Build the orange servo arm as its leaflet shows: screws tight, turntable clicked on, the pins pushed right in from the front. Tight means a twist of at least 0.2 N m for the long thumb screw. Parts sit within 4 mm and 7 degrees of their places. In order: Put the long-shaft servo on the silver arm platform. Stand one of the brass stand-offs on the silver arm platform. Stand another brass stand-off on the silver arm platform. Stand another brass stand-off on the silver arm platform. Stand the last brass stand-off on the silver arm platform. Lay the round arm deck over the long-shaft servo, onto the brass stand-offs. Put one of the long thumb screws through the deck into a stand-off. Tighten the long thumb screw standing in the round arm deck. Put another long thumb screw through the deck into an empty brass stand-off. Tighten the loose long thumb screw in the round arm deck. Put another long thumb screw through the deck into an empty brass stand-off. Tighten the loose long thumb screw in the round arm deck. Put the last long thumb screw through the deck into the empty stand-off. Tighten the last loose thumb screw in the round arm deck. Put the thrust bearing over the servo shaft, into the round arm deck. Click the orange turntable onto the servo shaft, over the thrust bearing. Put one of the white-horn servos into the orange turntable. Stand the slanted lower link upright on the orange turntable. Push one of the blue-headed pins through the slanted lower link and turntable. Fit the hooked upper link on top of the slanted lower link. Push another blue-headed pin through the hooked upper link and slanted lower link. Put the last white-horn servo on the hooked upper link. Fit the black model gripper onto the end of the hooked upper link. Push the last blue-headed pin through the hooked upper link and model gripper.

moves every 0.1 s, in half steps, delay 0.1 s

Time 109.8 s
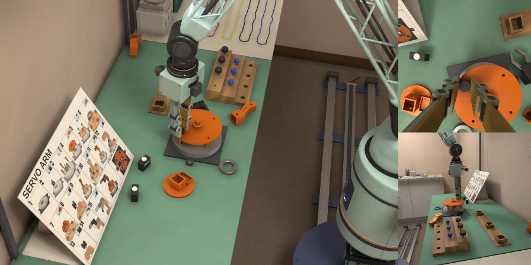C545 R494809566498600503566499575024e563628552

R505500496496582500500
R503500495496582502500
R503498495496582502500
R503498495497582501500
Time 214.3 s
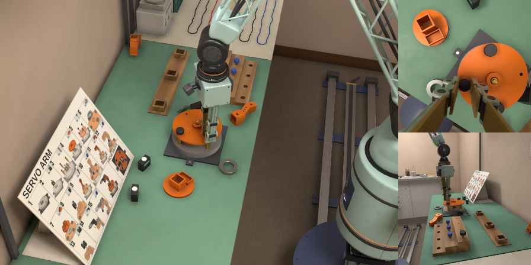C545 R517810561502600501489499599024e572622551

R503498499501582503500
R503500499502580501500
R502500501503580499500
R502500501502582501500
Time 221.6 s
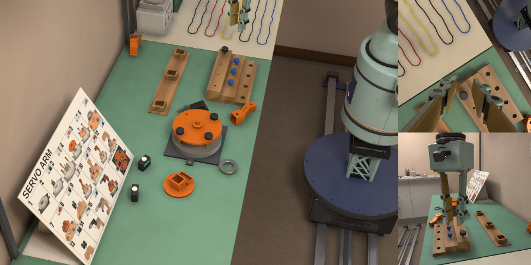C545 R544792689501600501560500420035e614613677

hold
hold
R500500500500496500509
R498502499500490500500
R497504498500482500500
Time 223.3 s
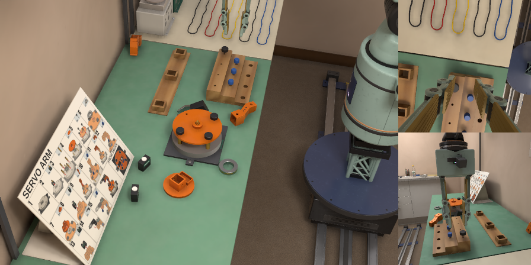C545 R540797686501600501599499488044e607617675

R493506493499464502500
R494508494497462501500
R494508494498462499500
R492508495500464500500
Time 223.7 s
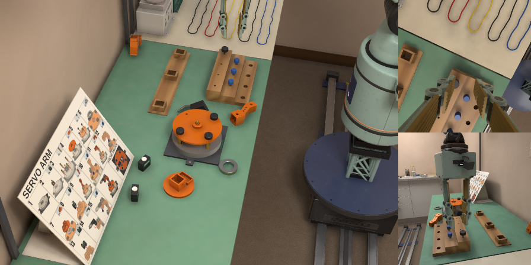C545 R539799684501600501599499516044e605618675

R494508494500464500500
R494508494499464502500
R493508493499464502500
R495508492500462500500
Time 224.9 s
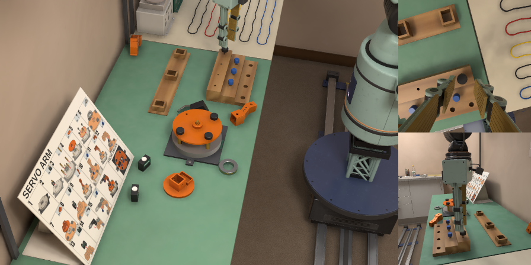C545 R535804680500600500553500585044e599621674

R493506496500472500500
R495504497500480500500
R498502499499488502500
hold
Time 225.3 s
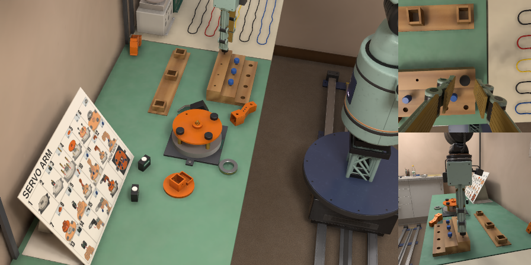C545 R534806679501600500535499594044e598622673

R500500500
R500500500500500500500
R500500500
R500500500
R500508500
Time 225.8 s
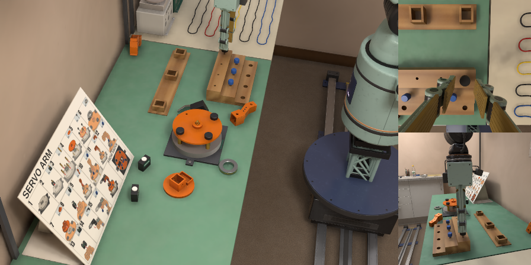C545 R534806679500600500534500594044e598622673

R500516500
R499524502
R499528502
R499524502
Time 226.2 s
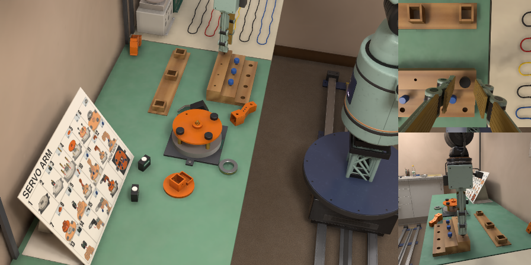C545 R534810679500600500534500594044e594625674

R499514502
R502504501
hold
hold
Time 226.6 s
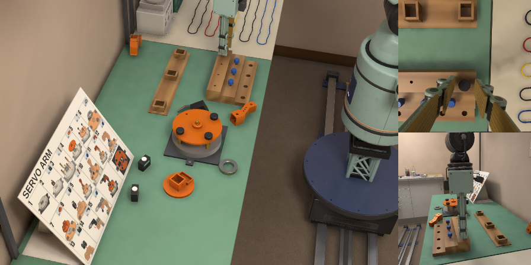C545 R534812679500600500534500594044e593626674

R500500500500500500470
hold
hold
hold
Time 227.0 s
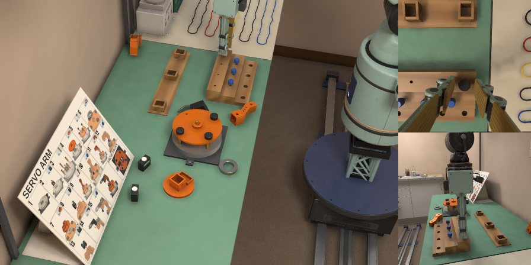C545 R534812679500600500534500594033e593626674

hold
hold
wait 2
R500492500
R500482500
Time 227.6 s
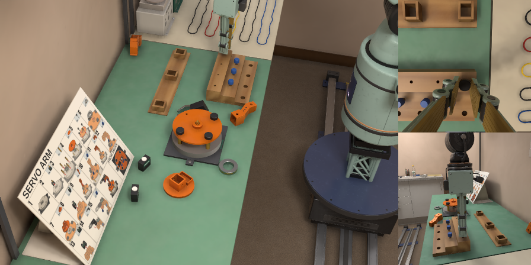C545 R534812679500600500534500594024e593625674

R500464500
R498450499
R498436499
R495434497501498498500
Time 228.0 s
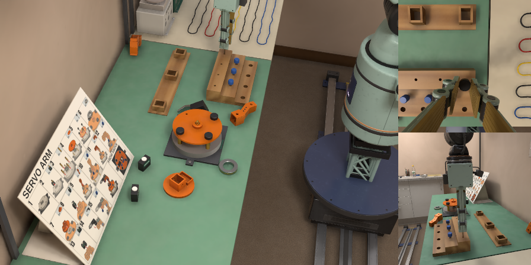C545 R534803679499600500534500594024e601620673

R495442490499492497500
R493456481499484497500
R488474471500476500500
R484488461500470500500
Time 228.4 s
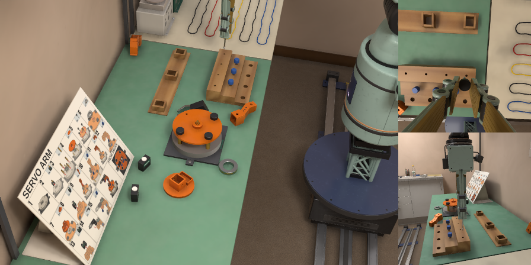C545 R532792677500600500526500597024e608616671

R483498456500466500500
R484498454498464499500
R485498457497464501500
R487500458497464501500
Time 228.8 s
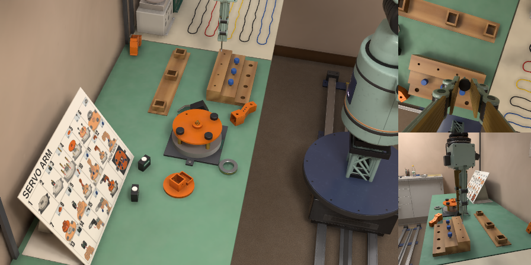C545 R529791667501600501500499600024e606617665

R488500456497464501500
R486500455497464501500
R482500458499466502500
R480500456498466499500
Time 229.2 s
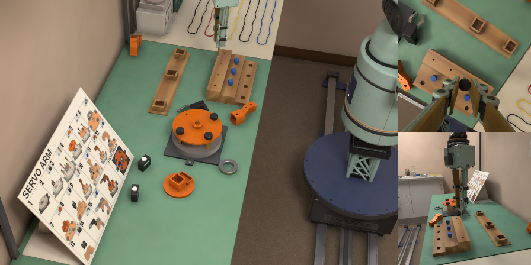C545 R526791658500600501473499596024e604618661

R483500456498464499500
R483502456497464501500
R485500453499464502500
R484498451499464502500
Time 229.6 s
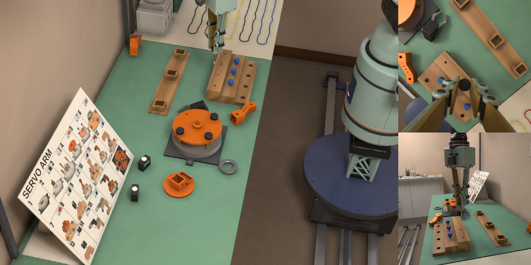C545 R522791648501600501448500585024e601620656

R483496453497464501500
R483496456497464501500
R485498457497464501500
R485496457499466502500
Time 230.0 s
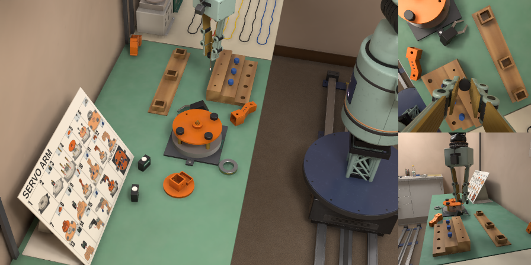C545 R518790638501600501426500567024e599622651

R484496454497466501500
R485498453497464501500
R484496454500464500500
R486496455500464500500
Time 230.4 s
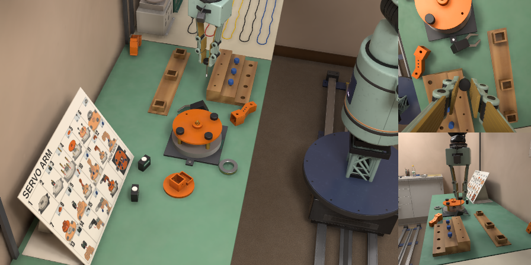C545 R515789628500600501411500545024e598624645

R484496459497464501500
R484498459497464501500
R482498458497466501500
R482498458499466502500
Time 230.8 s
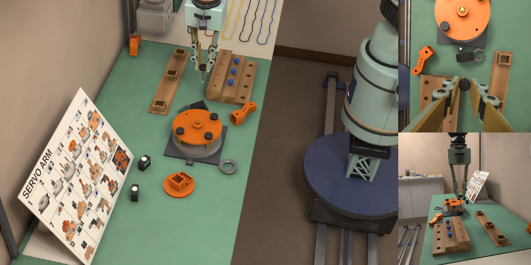C545 R511788619501600501402500519024e595626641

R482500458499464502500
R483498456497464501500
R483500456498464499500
R483500456497464501500
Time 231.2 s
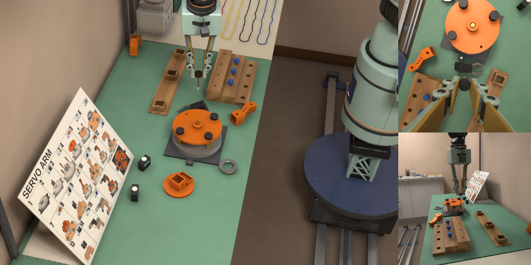C545 R508788609501600501400501492024e593629636

R485502457499466502500
R487500458499466502500
R486500455499464502500
R484498454497464501500
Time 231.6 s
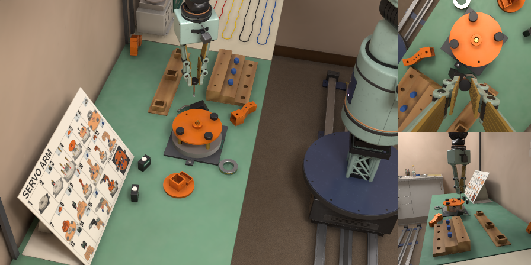C545 R504788600500600501406501465024e591631630

R485502457497466501500
R486508460499468502500
R489516469499476502500
R492518478499484502500
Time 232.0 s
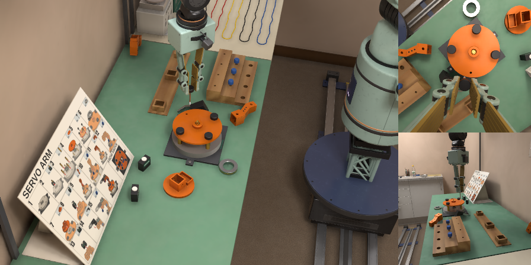C545 R501789591500600501418501443024e588635625

R498518489497490501500
R499516494
hold
R500502500
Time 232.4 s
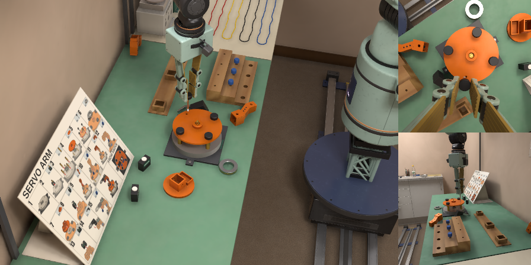C545 R500793589500600500422500438024e586637624

hold
hold
R498502499
R496506495
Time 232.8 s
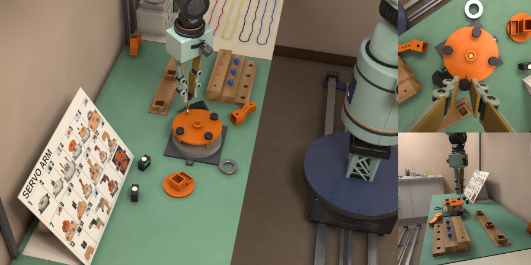C545 R500793589500600500422500438024e586637625

R496510495501500503500
R498512499
R500512500
R498512499
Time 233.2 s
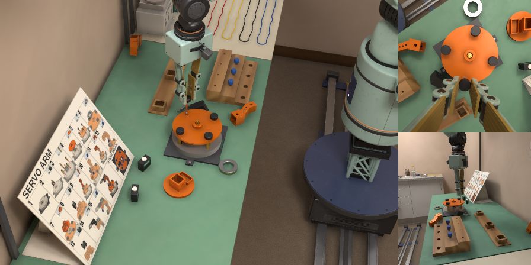C545 R500796588499600500422499438024e585638624

R498510499
R498506499
R498504499
hold
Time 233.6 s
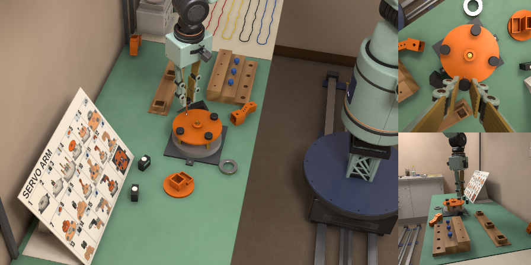C545 R499797588499600500422500438024e585639623

hold
R498514499
R500526500
R498538499
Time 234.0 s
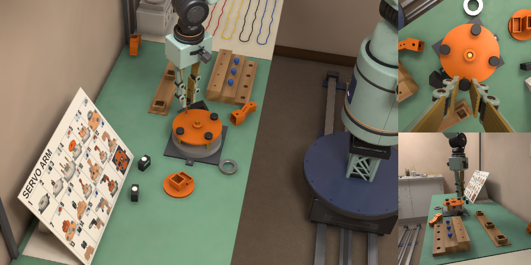C545 R499800588499600501422500438024e584640623

R498542499
R498540499
R500528500
R501516498
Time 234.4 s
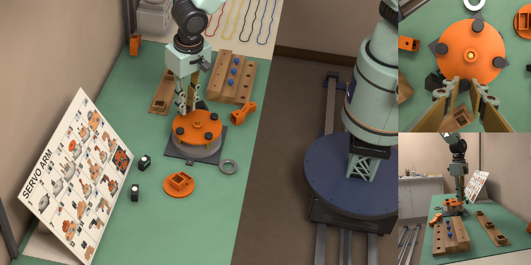C545 R499807588499600500422500438024e580643621

R499510497
R499506497
hold
hold
R498502496497534501500
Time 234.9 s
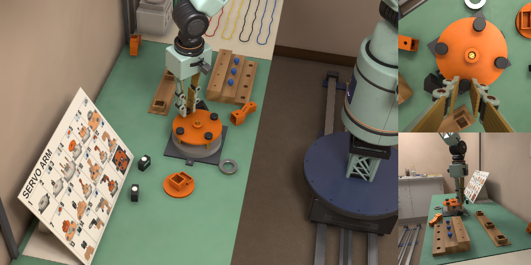C545 R500809589499600501422500438024e580644621

R498502496497568501500
R499502494497580501500
R499502494497580501500
R499502494497580501500
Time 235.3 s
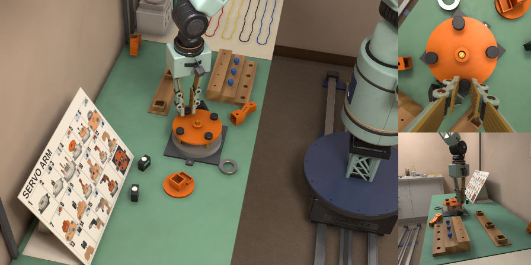C545 R500809588499600501402500481024e579644621

R499502494497580501500
R499502494496580502500
R498502496496580502500
R496502495497580501500
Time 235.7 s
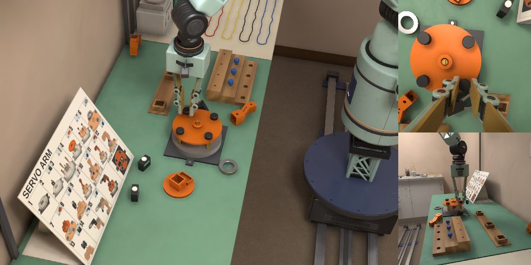C545 R500809588499600500408499540024e580643621

R496502495500580500500
R498502496499580502500
R498502496496580502500
R498502496496580502500
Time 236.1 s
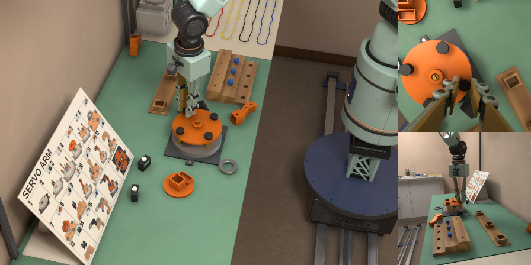C545 R499809588499600501448499585024e580644621

R496502495497578501500
R496502495497578501500
R496502495497580501500
R498502496497580501500
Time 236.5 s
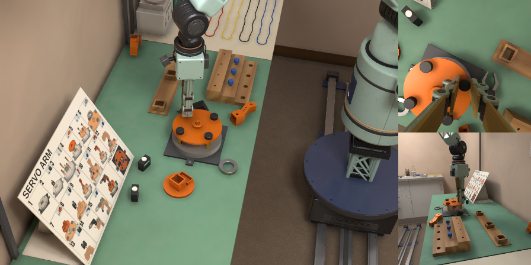C545 R499809588499600501505499600024e580644621

R498502496497580501500
R498502496497580501500
R498502496496580502500
R499502494496580502500
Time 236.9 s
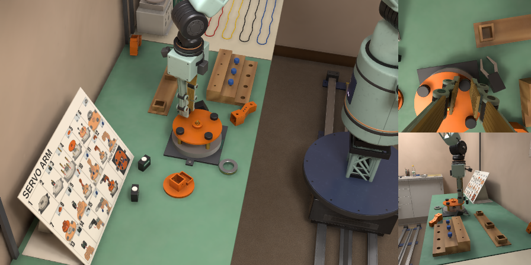C545 R499809588500600501561500579024e580644621

R499502494497580501500
R499502494497580501500
R499502494496580502500
R499502494497580501500
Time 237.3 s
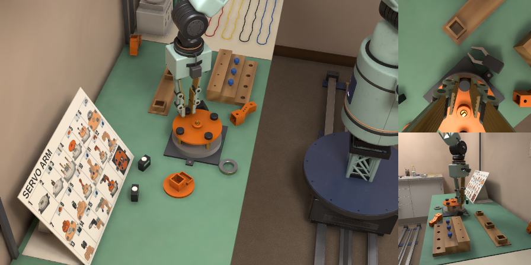C545 R499809588499600501595500530024e580644621

R499502494497580501500
R499500494496580502500
R499500494496580502500
R499500494497580501500
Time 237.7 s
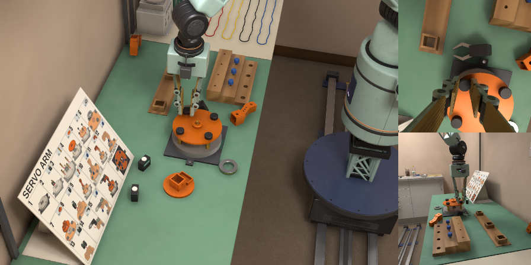C545 R499809589499600500596501471024e580644621

R499500494497580501500
R499500494497574501515
R499500494497556501509
R499500494499536502500
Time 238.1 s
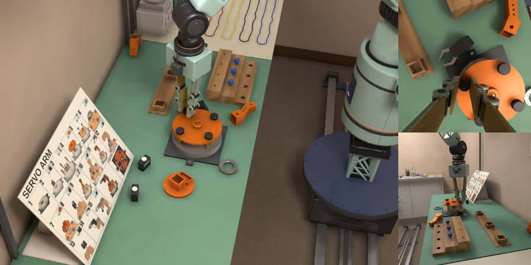C545 R499809588499600500565501424028e579644621

R500500500500516500500
hold
hold
hold
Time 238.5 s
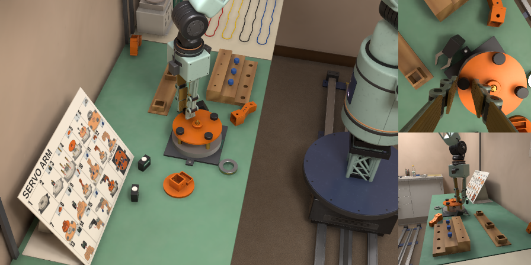C545 R499809588499600500556500417034e579644621

hold
hold
R500500500500466500500
R500500500500432500500
R500500500500420500500
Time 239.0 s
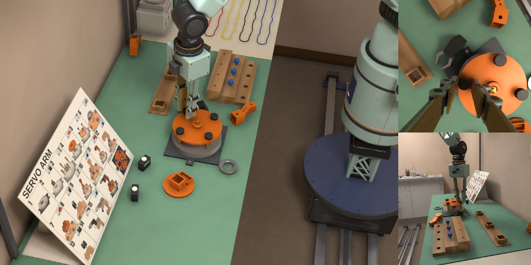C545 R499809588499600500570500429034e579644621

R500500500500420500500
R500500500502420501500
R501500498502420501500
R501500498500420500500
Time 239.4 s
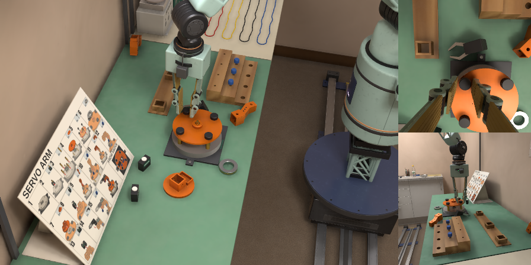C545 R499809588499600500598501482034e580644621

R500500500500420500500
R500500500500420500500
R500500500500420500500
R499500502502420501500
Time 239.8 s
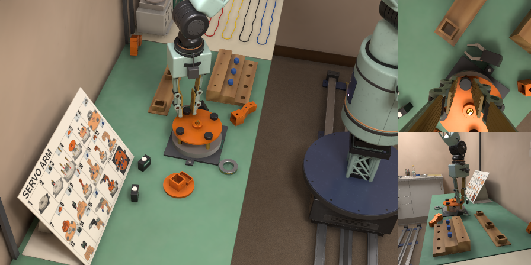C545 R499809587499600500591501542034e580644621

R499498502502420501500
R500498500501420498500
R500500500501420498500
R500502500500420500500
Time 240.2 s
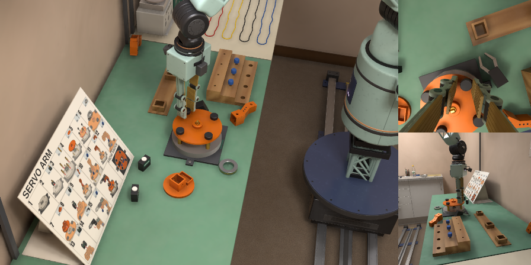C545 R499808588499600500549500587034e579644621

R502500501502420501500
R499500502502420501500
R500500500500420500500
R499500502500420500500
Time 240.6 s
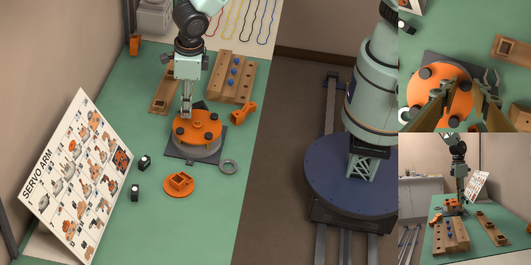C545 R499809588499600500490500599034e580644621

R500500500500420500500
R501500498502420501500
R500502500502422501500
R501500498502422501500
